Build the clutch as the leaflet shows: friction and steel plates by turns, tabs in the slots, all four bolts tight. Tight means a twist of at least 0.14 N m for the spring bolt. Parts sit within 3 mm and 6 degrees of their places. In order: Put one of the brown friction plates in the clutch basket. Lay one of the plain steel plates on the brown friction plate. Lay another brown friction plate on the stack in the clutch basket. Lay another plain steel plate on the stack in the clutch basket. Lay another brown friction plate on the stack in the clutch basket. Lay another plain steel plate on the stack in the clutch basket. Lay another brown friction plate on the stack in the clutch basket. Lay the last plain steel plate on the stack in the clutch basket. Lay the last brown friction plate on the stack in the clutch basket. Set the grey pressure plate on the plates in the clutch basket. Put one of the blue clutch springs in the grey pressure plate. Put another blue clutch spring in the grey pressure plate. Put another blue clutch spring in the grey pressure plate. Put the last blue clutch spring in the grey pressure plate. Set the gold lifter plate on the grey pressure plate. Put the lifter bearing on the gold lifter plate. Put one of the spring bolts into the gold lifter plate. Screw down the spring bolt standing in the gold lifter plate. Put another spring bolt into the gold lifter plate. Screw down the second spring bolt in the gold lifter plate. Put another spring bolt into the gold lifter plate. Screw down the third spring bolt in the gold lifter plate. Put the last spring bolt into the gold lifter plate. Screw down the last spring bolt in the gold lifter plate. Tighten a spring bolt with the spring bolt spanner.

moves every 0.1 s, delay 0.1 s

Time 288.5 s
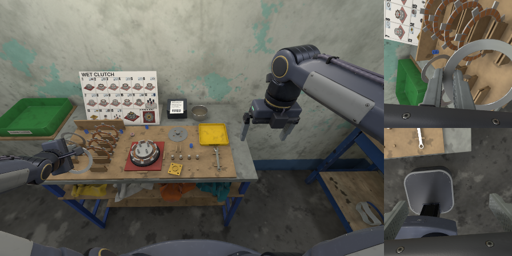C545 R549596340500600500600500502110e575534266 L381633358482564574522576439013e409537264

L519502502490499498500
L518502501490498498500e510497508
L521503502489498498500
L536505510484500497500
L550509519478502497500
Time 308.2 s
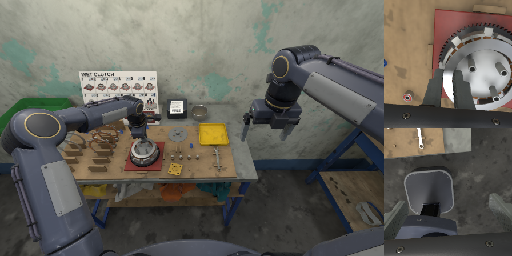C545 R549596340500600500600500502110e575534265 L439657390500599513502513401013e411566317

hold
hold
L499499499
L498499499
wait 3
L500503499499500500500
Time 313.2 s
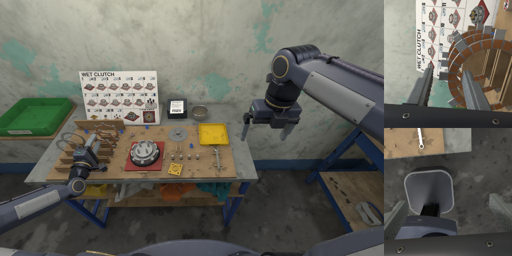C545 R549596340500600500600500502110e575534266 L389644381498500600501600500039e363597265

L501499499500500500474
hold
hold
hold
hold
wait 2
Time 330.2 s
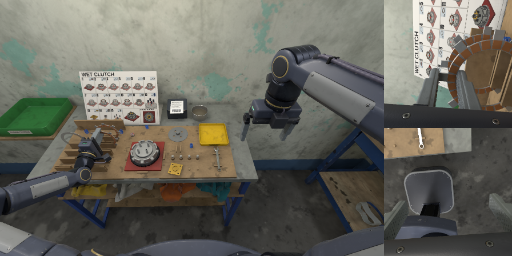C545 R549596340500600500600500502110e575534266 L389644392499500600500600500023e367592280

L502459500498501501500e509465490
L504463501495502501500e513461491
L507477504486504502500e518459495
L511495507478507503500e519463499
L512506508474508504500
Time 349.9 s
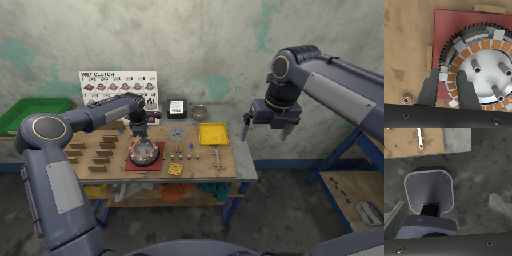C545 R549596340500600500600500502110e575534265 L439658392500600505502505400023e410573321

L499507499499501500500
L500506499499501500515
L500504499500500500507
hold
L500499499500500500500
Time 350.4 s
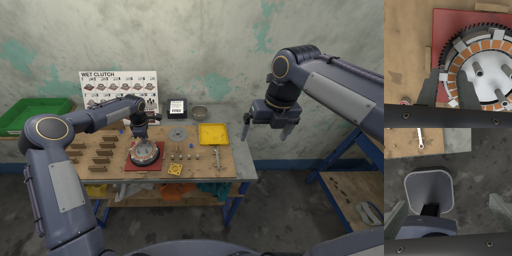C545 R549596340500600500600500502110e575534265 L439661392500600504501504400023e410575322

hold
hold
hold
hold
L500488499e498499498
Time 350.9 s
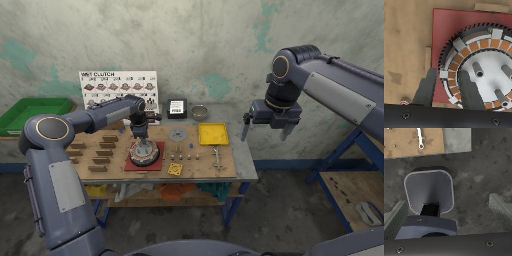C545 R549596340500600500600500502110e575534265 L439661392500600504501504400030e410575322

L500477499
L499469499
L500469499
L500475499
L500483499
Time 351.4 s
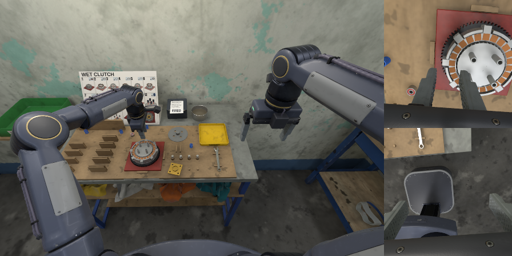C545 R549596340500600500600500502110e575534265 L439649392500600504501504400030e410571319

L500492498
hold
hold
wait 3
L499499499
hold
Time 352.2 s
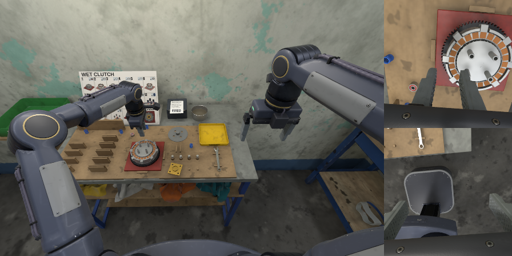C545 R549596340500600500600500502110e575534265 L439646392500600504501504400030e410569318

hold
hold
B501503500
B504511500
B509524501
L497501500 B514536501
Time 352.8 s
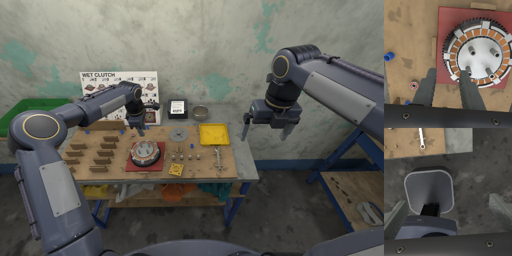C545 R549596340499600500600501502110e575534265 L438646392500600504501504400030e410569318

B519547501
B521554501
B523559501
B523559502
B523559502
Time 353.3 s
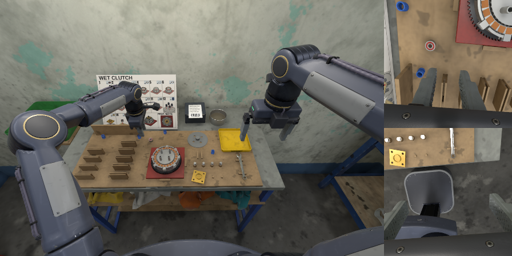C545 R549596340500600500600500502110e575534265 L438646392500600504501504400030e410569318

B521554502
B518547501
B514537501
B510525500
B505512500
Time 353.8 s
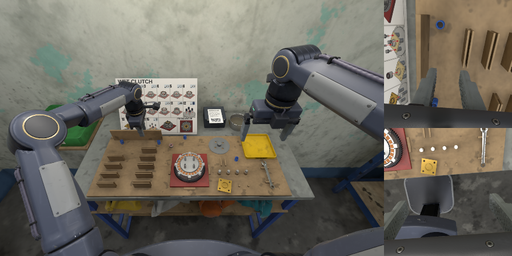C545 R549596339500600500600500502110e577534264 L439646391500600504501504400030e412569317

hold
hold
hold
hold
hold
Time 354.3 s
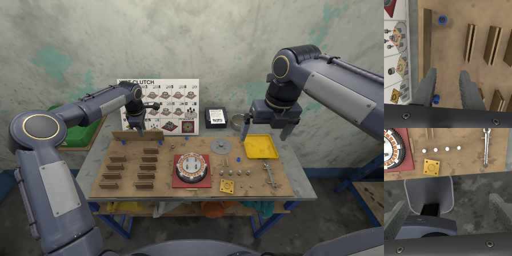C545 R549596340500600500600500502110e575534265 L438646392500600504501504400030e410569318

hold
hold
R497509510500501500500 L499493484
R494521522500502500460 L497487468499500500500
R491535531500503500460 L494485452
R490543534501503500460 L494488443499500500500
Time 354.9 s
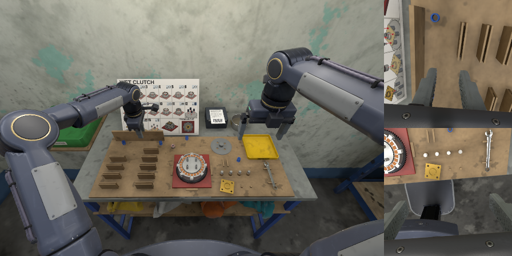C545 R548600344500600499600500500110e574534271 L438644386500600504501504400030e408565314

R489549536501503500500 L493490437498500500500
R490549537501504500460 L494491437
R490551539501504500460 L494492439498500500500
R490549537501503500470 L495494446498500500500
R490549537501503500500 L496499460e499487471
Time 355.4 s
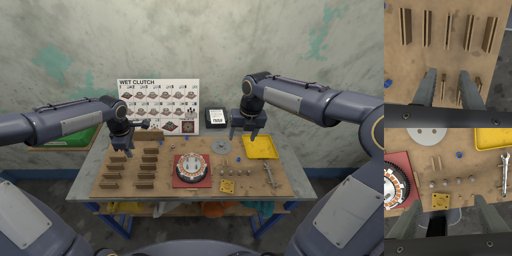C545 R542625364500600499600500494063e571541295 L435639355500600502501502400030e403548290

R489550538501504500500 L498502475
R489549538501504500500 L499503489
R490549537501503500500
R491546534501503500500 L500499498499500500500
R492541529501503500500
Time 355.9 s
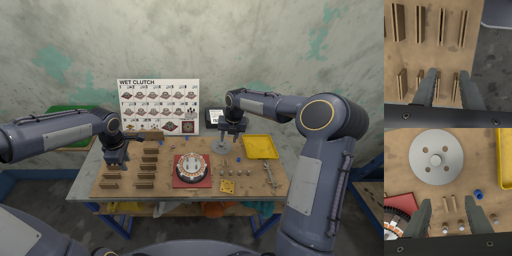C545 R537651383500600499599500488045e564557318 L433639344500600501501501400030e403544281

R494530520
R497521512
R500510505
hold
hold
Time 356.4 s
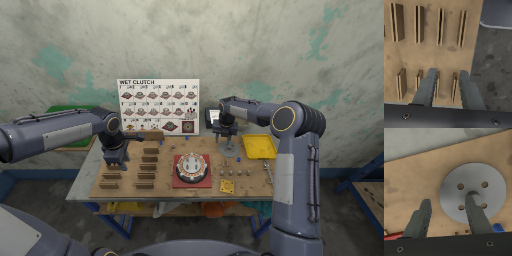C545 R534666393500600499599500486045e559569328 L433639343500600500501500400030e403544281

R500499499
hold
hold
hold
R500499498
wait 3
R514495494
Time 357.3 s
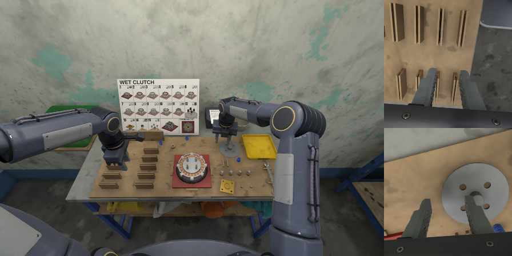C545 R534666393500600500599500485045e559569328 L433639343500600500501500400030e403544281

R526493490
R528498489
R521505492
R511505496
hold
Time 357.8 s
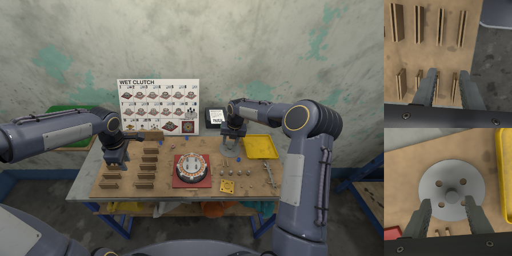C545 R543665390500600500599500485045e565566325 L433639343500600500501500400030e403544281

hold
R500508498e503507503
R499516498500501500500
R500519498
R500513499
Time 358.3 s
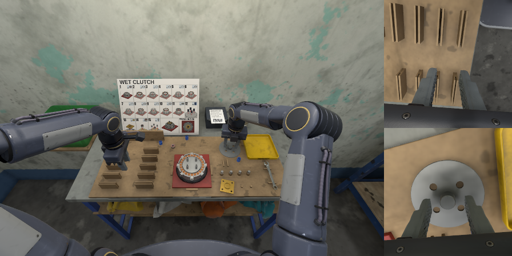C545 R544670389500600500599500485045e566568326 L433639343500600500501500400030e403544281

R500507499
hold
hold
R500499499500500500465
hold
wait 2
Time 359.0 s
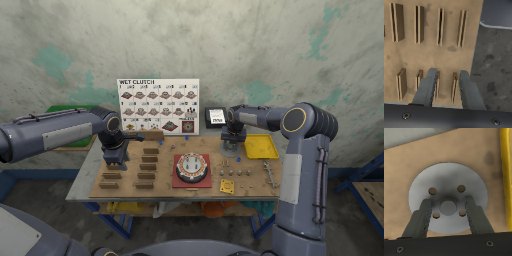C545 R544673389500600500599500485045e566570327 L433639343500600500501500400030e403544281

hold
hold
hold
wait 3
R495486496
R488473491501499500500
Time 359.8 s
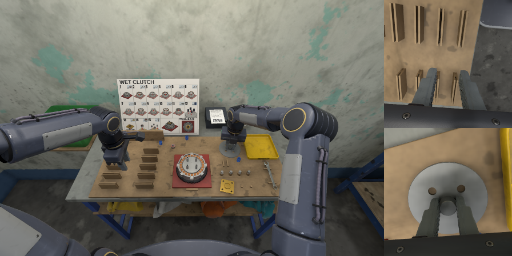C545 R544673389500600500599500485021e566570327 L433639343500600500501500400030e403544281

R476465484501497500500
R466467476500496500500
R459470472499496500500 L500500499
R455472470500496500500
R453474469500496501500
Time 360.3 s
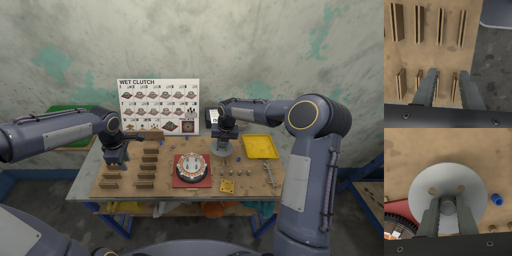C545 R531658380500600500599500489021e561558320 L433639343500600500501500400030e403544281

R453476468500496501500
R453479468499495500500
R453483468499495500500
R456495471500496500500e482496498
R464506475500497500500
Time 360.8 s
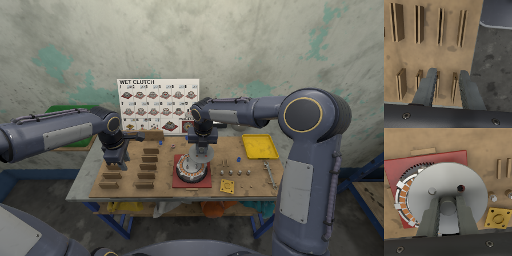C545 R504647363500600500600500498021e552549313 L434639344500600500501500400030e403544281

R478514484
R491515492
R499509498
hold
hold
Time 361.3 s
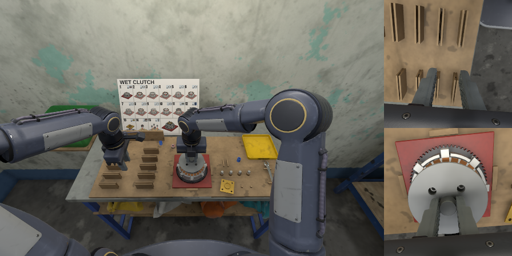C545 R496653357500600500600500500021e546551315 L434639344500600500501500400030e403544281

hold
hold
hold
R502499500
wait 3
R500502499500499500500
R500506499
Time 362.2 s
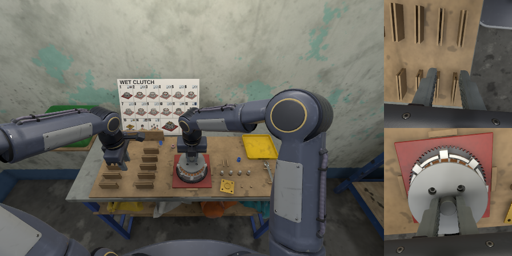C545 R496653358500600500600500500021e546551315 L434639344500600500501500400030e403544281

R500511499
R501514499
R501515498
R501512499500500500515
R501506499500500500509
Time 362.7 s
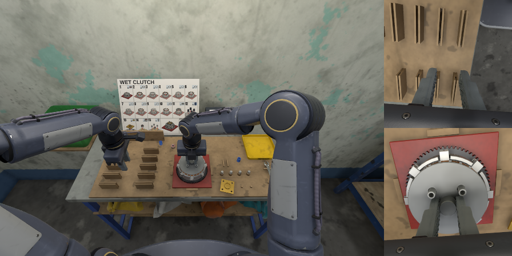C545 R496659357500600500600500501021e545553317 L434639344500600500501500400030e403544281

hold
hold
hold
hold
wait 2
R501483499
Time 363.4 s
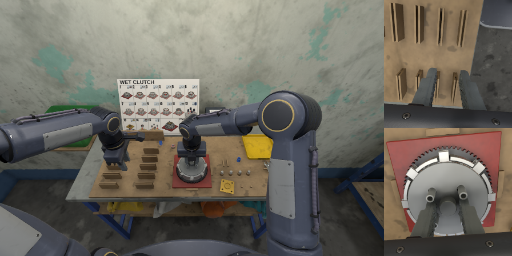C545 R496660358500600500600500501030e544554318 L434639344500600500501500400030e403544281

R503469499
R514466502
R528475505500500500506
R544490510
R555505512
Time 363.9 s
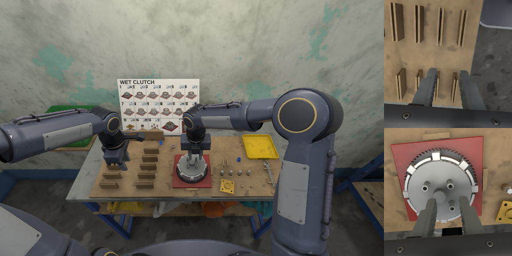C545 R501648359500600500600500501030e550549313 L434639344500600500501500400030e403544281

R559515513
R559518513
R559521513
R557521512e528512504
R555521512
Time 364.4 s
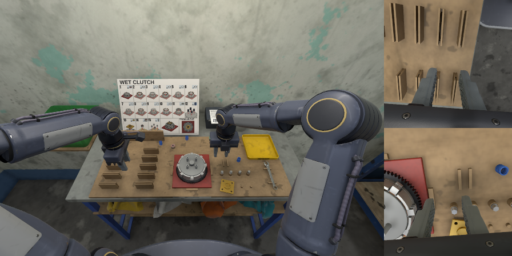C545 R527654365500600500600500501036e564551312 L433639344500600500501500400030e403544281

R548519510
R534516507501501500500
R521512504
R509506502
R502502500
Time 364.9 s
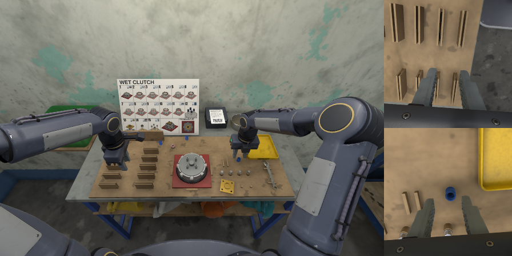C545 R552665371500600500600500500036e574556314 L433639343500600500501500400030e403544281

hold
hold
hold
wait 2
R499499499
hold
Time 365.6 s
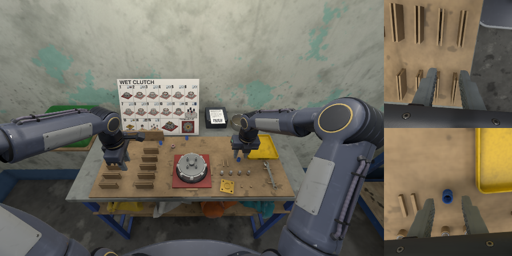C545 R552666371500600500600500500036e574557314 L433639344500600500501500400030e403544281

hold
hold
R500507499
R500514499
R501515500
R501510500
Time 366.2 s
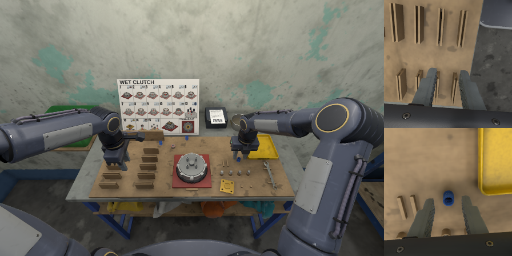C545 R552668371500600500600500500036e574558316 L433639344500600500501500400030e403544281

R501505499
hold
R500499499
R500499499500500500473
hold
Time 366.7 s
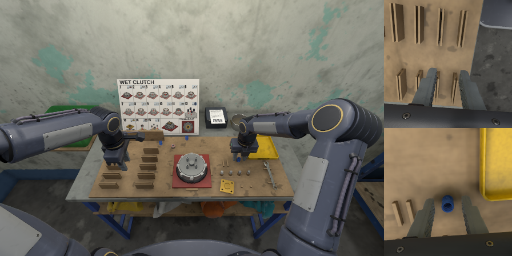C545 R552671371500600500600500500036e574560317 L433639343500600500501500400030e403544281

hold
hold
hold
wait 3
R492486497500496500500
R482473493500492500500
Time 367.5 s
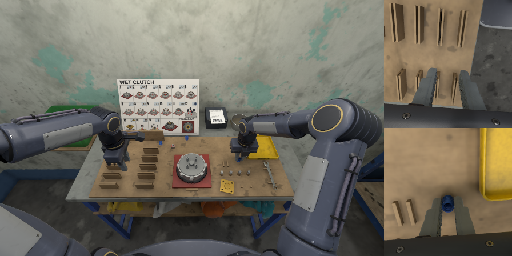C545 R552671371500600500600500500016e574560317 L433639344500600500501500400030e403544281

R467468487500486500500
R454472482500480500500
R446478480500476500500
R441481479500474500500
R441483478500474500500
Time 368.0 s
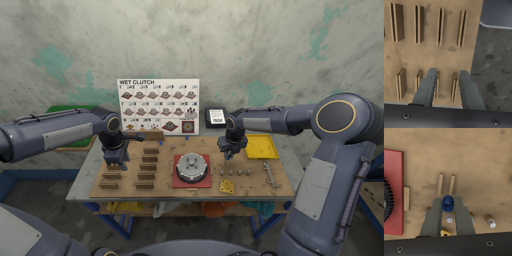C545 R534658365500600501596500528016e568552312 L433639344500600500501500400030e403544281

R443483479500475500500e481498504
R449486481500477500500
R456489484500480500500
R470495488500487500500
R481500492500492500500
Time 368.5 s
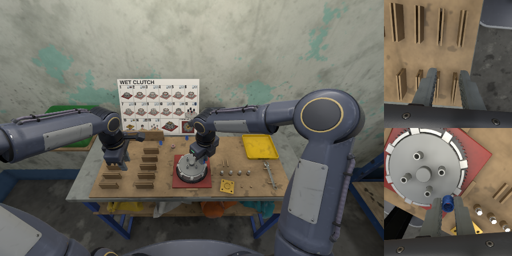C545 R508651356500600501577499563016e558550313 L433639344500600500501500400030e403544281

R491501495500496501500
R497500498
hold
hold
hold
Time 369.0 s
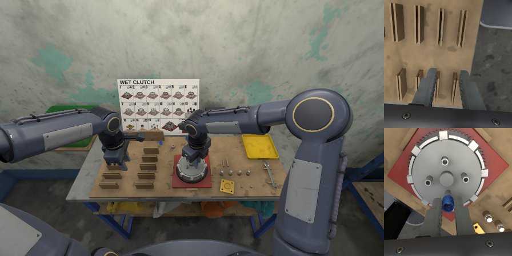C545 R501651353500600501570500571016e555551314 L433639344500600500501500400030e403544281

hold
R502500499
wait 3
R501502499
R501505499
R501510498
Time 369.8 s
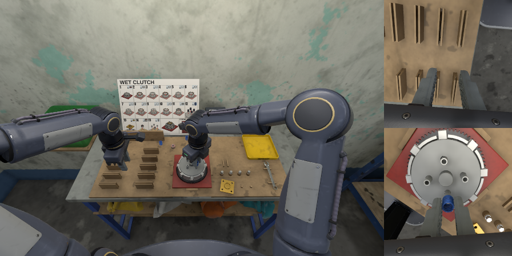C545 R501651353500600501570500571016e556551314 L433639344500600500501500400030e403544281

R500513498
R500512499
R500508499500500500515
R501504499500500500509
R501501499
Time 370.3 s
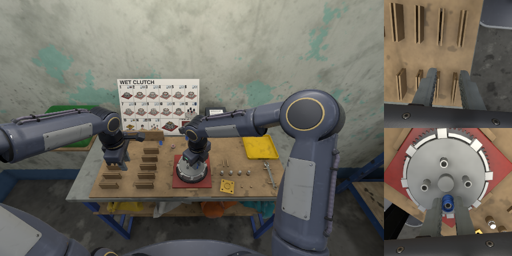C545 R501657353500600500570500571015e554553316 L434639344500600500501500400030e403544281

hold
hold
hold
hold
hold
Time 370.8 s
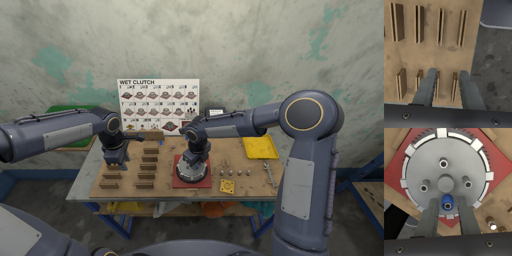C545 R501657353500600500570500571024e554553317 L433639344500600500501500400030e403544281

R500484499 L504499508500493500500
R503469499 L509500518500485500500
R513462498 L513506527500478500500
R527467495 L514512530500475500506
R542475492 L514515532500473500500
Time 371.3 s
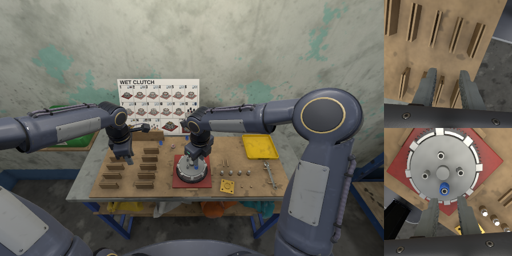C545 R504646352500600501570500571024e557549312 L437641352500600500524500403030e404547288

R553484490 L514515532501472500500
R559490490 L514515531501472500500
R561493490 L514515530501472500500
R560495490 L513515530501473500500
R560496490 L513515530501473500500
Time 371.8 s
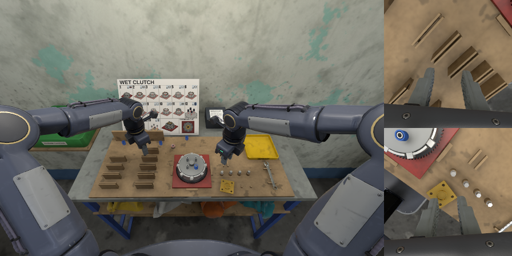C545 R532639348499600501570500571024e572542295 L444650369500600500568500427036e409555306

R556497490 L513515530500472500500
R551499491 L513515531500471500500
R537502493 L513515531501472500500e518523526
R523504495 L513516532501473500500
R510503498 L512516531501474500500
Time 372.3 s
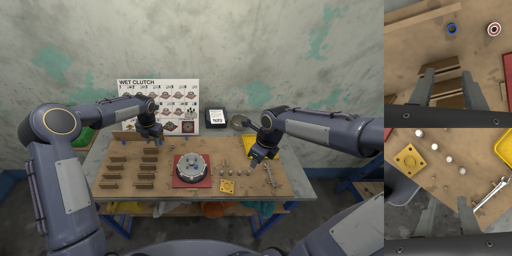C545 R556638344499600501570500571024e579539281 L450657384500600500593500464036e418565320

L511515527501477500500
L508514520500483500500
R499499498 L505511512500490500500
L502507505501495500500
hold
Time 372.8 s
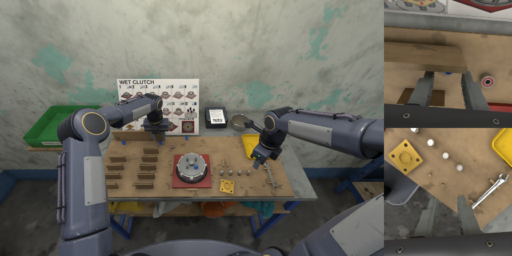C545 R559639344500600500570500571024e580539280 L455665397500600499600500500036e428576329

hold
hold
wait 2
R499499499 L499498499
hold
hold
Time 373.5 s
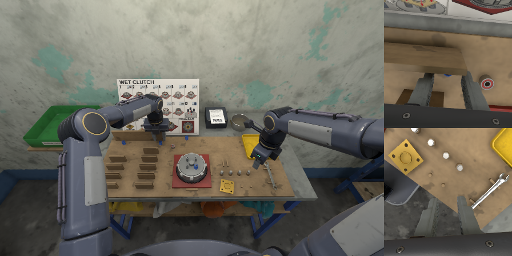C545 R558639344500600500570500571024e580539280 L455665397500600500600500501036e428576330

R499500499
hold
L500501499
R500499499 L500507499
L500513498
L500514498
L500511498
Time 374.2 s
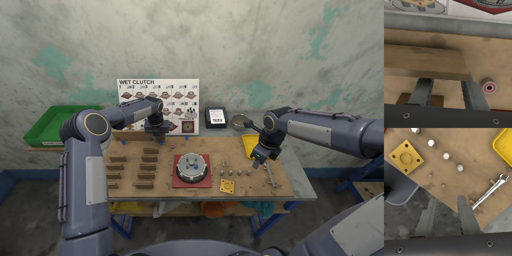C545 R558639344500600500570500571024e580539281 L455668397500600500600500501036e428577330

hold
L500501499
hold
L500499499500500500473
hold
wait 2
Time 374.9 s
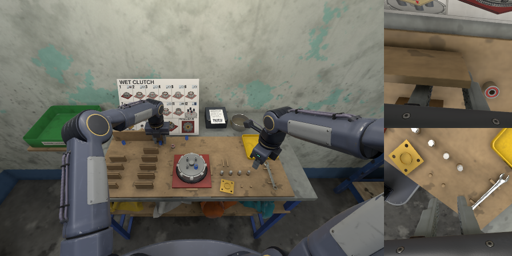C545 R558639344500600500570500571024e580539280 L455671397500600500600500501036e428579331

hold
hold
hold
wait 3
L505487494500497500500
L512474488500493500500
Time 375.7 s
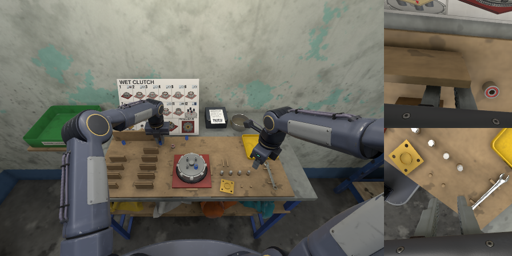C545 R558639344500600500570500571024e580539280 L455671396500600500600500501016e428579331

L523469478500486500500
L531473468500480500500
L538476462500476500500
L541479459500474499500e515471482
L542481459500473499500e517475483
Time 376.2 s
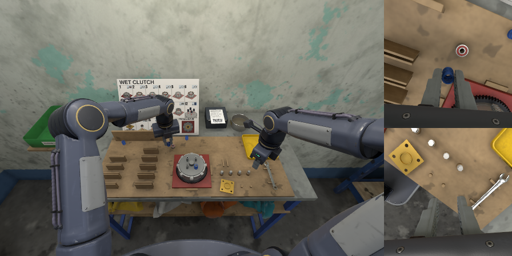C545 R558639344500600500570500571024e580539281 L468658385500600501596500528016e433564323

L541482459499473500500
L536485463499476500500
L529490470500481500500
L520495479500487500500
L513500486500492499500
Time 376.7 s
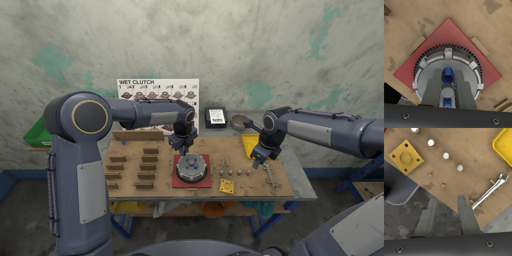C545 R558639344500600500570500571024e580539281 L488650365499600500574500568016e442552315

L505501493500496499500
L501500497
hold
hold
L499502500
L499506500
